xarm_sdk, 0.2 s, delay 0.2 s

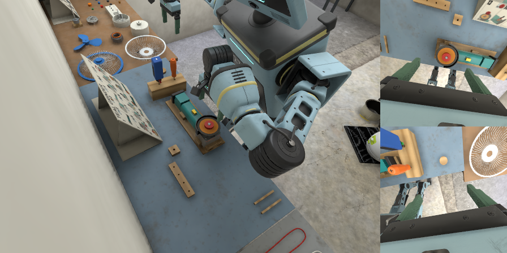R 295 -406 272, 0 1 -100, 17 -99 -1, 110. L 341 131 255, 0 1 -100, 14 -99 -1, 109. Base. Camera 633 588 861, -25 -54 -81, -92 39 3
right.set_servo_cartesian([295.0, -405.8, 271.6, -179.6, 0.1, 9.8])
right.set_gripper_position(847)
left.set_servo_cartesian([340.9, 131.4, 255.0, -179.6, 0.0, 7.8])
left.set_gripper_position(843)
base.move(0.0, 0.0, 0.0)

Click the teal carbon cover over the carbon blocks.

finish()
